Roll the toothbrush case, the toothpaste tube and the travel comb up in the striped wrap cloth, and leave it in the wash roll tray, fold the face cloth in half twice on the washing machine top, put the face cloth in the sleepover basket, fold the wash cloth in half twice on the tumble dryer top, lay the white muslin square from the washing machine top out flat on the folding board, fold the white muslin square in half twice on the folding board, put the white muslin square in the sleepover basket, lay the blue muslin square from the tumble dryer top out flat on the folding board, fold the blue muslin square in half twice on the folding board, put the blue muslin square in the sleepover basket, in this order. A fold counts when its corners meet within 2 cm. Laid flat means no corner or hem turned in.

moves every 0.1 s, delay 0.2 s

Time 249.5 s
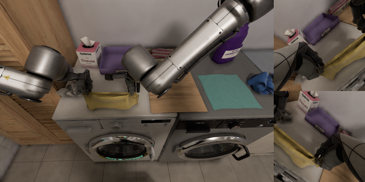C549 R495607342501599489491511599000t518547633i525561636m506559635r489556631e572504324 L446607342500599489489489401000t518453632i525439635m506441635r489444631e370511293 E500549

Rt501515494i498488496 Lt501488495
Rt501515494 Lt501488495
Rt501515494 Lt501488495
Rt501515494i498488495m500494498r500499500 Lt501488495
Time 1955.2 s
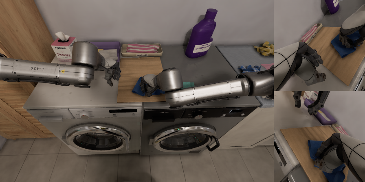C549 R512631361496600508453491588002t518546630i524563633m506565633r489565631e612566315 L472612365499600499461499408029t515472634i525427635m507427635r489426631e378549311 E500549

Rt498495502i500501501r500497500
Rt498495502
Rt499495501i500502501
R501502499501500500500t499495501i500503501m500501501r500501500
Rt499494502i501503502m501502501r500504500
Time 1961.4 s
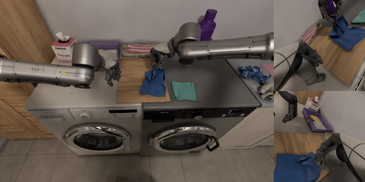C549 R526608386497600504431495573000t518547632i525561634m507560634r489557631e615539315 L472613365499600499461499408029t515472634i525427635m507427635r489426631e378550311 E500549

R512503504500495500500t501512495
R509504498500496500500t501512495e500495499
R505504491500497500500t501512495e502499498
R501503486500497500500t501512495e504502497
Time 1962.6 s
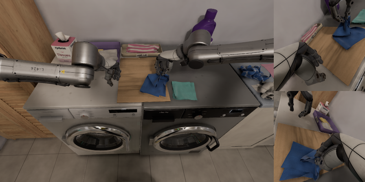C549 R532613378496600503420495560000t518547632i525561634m507560634r489557631e621537310 L472612365499600499461499408029t515472634i525427635m507427635r489426631e378549311 E500549

R498510488499499500500t501512495
R498510488t501512495
R497511487500499500500t501512495
R497511487500499500500t501512495
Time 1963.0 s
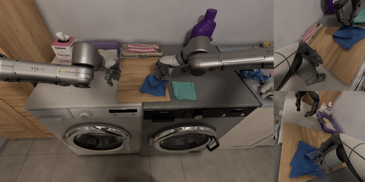C549 R531617373496600503419495558000t518547632i525561634m507560634r489557631e623540308 L472612365499600499461499408029t515472634i525427635m507427635r489426631e378549311 E500549

R498510487500499500500t501512495
R498510487500499500500t501512495
R498509489t501512495
Rt501512495
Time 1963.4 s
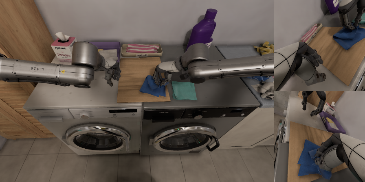C549 R530621368496600503418495557000t518547632i525561634m507560634r489557631e624545307 L472612365499600499461499408029t515472634i525427635m507427635r489426631e378549311 E500549

R499501497t501512495
Rt501512495
R500499499t501512495
Rt501512495
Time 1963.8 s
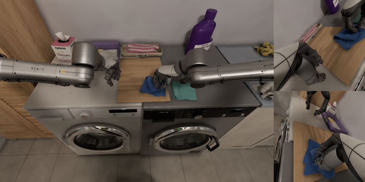C549 R530624365496600503418495557000t518547632i525561634m507560634r489557631e625547307 L472612365499600499461499408029t515472634i525427635m507427635r489426631e378549311 E500549

R500499499500501500500t501512495
R498500500500506500500t501512495
R497501500500510500500t501512495
R496502500500511500500t501512495
R496501500500511500500t501512495
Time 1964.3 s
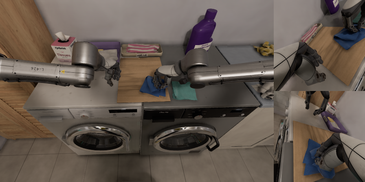C549 R530624366496600503420495560000t518547632i525561634m507560634r489557631e625549307 L472612365499600499461499408029t515472634i525427635m507427635r489426631e378549311 E500549

R496501501501511500500t501512495
R497502501501511500500t501512495
R497505500500512499500t501512495
R497506500499512499500t501512495
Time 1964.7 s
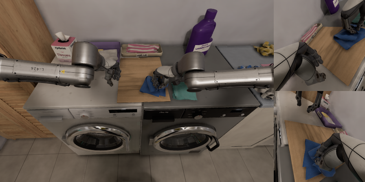C549 R528625366497600503431495572000t518547632i525561634m507560634r489557631e625555307 L472612365499600499461499408029t515472634i525427635m507427635r489426631e378549311 E500549

R497507500499511499500t501512495e492509506
R498506500499509499500t501512495e493508505
R499503499500505499500t501512495e495507503
Rt501512495
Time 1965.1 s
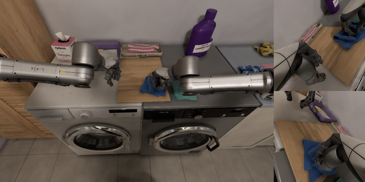C549 R527627367498600502444497583000t518547632i525561634m507560634r489557631e622560308 L472612365499600499461499408029t515472634i525427635m507427635r489426631e378549311 E500549

Rt501512495
R500500499t501512495
Rt501512495
Rt501512495
R500500499t501512495
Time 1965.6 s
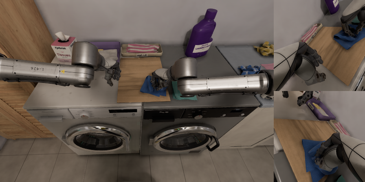C549 R527628367499600502447497585000t518547632i525561634m507560634r489557631e621562309 L472612365499600499461499408029t515472634i525427635m507427635r489426631e378549311 E500549

Rt501512495
Rt501512495
Rt501512495
Rt501512495
Rt500510496
R500500498t500507497i499494498m500497499
R501500497499501500500t500505498i499495498m500498499
Rt499503499i499497499m500499500r500501500
R501499497t499498501i500499500m500501500r500504500
R501499497500500499500t498490502i500505501m500506501r500508500
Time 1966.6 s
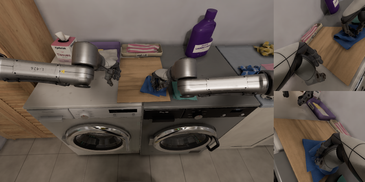C549 R527629366499600502448498585000t518546632i525561634m507560634r489557631e621562308 L472612365499600499461499408029t515472634i525427635m507427635r489426631e378549311 E500549

R501499497499500499500t499492502i500503501m500503501r500506500
R501499497t498491502i500506501m500505501r500506500
R501500497t500497500i500501500m500501500r500502500
R501499497t499496500i500504500m500504500r500504500
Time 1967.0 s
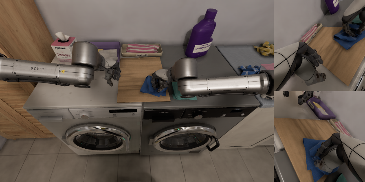C549 R527629366500600501448499586009t517539634i525564635m507564635r489564631e622562308 L472612365499600499461499408029t515472634i525427635m507427635r489426631e378549311 E500549

R502499497499500499500t500501500i500499500m499500500r501500500
R502498496t500497500i500503500m500503500r500503500
R501498496t500499500i500501500m500501500r500501500
R501499496t499496500i500504500m500504500r500504500
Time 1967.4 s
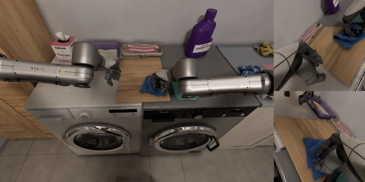C549 R528629365500600500448500586016t516534634i525567635m507567635r489567631e622561308 L472612365499600499461499408029t515472634i525427635m507427635r489426631e378549311 E500549

R502499496t500499500i500501500m500501500r500501500
R502499496499500500500t499496500i500503500m500503500r500503500
R501498497t499494500i500506500m500506500r500506500
Rt499491500i500509500m500509500r500509500
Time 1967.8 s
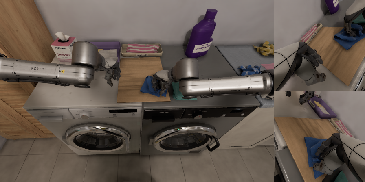C549 R529629363501600499448501586022t515532634i525569635m506570635r489570631e623561308 L472612365499600499461499408029t515472634i525427635m507427635r489426631e378549311 E500549

Rt499491500i500509500m500509500r500509500
Ri500506500m500506500r500506500
hold
hold
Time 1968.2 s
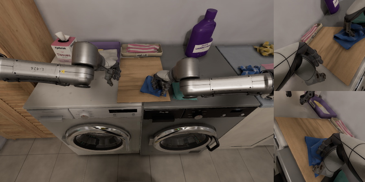C549 R529628363501600499448502585039t514523634i525578635m506578635r489579631e623560307 L472612365499600499461499408029t515472634i525427635m507427635r489426631e378549311 E500549

hold
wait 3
R502490496t500499500i500501500m500501500r500501500
R505481494500500499500r500501500
R507478494t500498500i500502500m500502500r500502500
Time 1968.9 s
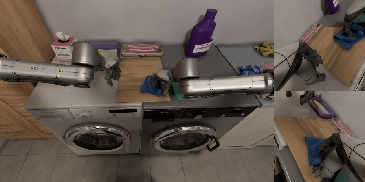C549 R529628363501600498448502586044t514521634i525581635m507581635r489582631e623560307 L472612365499600499461499408029t515472634i525427635m507427635r489426631e378549311 E500549

R510481496500498500500t500499500i500501500m500501500r500501500e507483495
R515486498501496501500e512482490
R519489499501494501500t500501500i500499500m500499500r500499500
R521490499501494501500
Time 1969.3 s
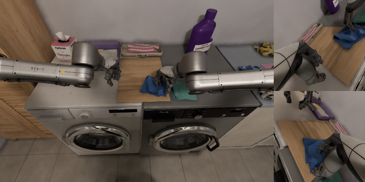C549 R533620361501600499447501585048t513519634i525583636m507583636r489583631e626554305 L472612365499600499461499408029t515472634i525427635m507427635r489426631e378549311 E500549

R521489500501494501500t500502500i500498500m500498500r500498500
R521490500502494501500t500505500i500498500
R520490500502494501500t500502500m500498500r500498500
R520490500501493501500i500499500
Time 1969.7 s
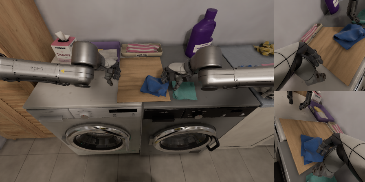C549 R541616361500600501439499579045t514521634i525581635m507581635r489582631e632547299 L472612365499600499461499408029t515472634i525427635m507427635r489426631e378549311 E500549

R521490501501494501500i500498500m500498500r500498500
R521491501501494501500
R519492500501494501500t500501500i500499500
R512494500
